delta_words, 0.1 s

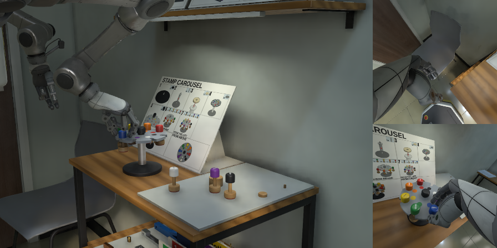R -201 299 1228, 10 94 32, 98 -5 -17, 33, tips 15 26 134, 25 74 135, 7 75 135, -11 44 66. L -469 238 1435, 37 86 -34, 37 -47 -80, 49, tips 13 -18 134, 26 -84 136, 7 -84 136, -11 -43 72. Base. Camera 1238, 0 22 98, 100 1 0

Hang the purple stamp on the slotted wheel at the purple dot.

R right 3 up 18 near 2 open 1t500500500i500500500m500500500r500500504 L right 0 close 1t500500500i501500500m500500500r500500500 B500500500
